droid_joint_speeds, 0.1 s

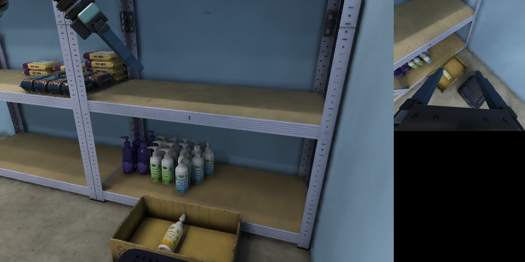R joints 102 -11 -3 121 28 -84 130, 118 -372 681, 40 -46 -79, -73 -69 3, 80. Torso joints 480. Camera -417 -701 780, 87 29 -39, 31 -95 0

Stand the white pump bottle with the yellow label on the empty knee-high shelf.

[0.00, 0.00, 0.00, 0.00, 0.00, 0.00, 0.00, 0.00, 0.000]
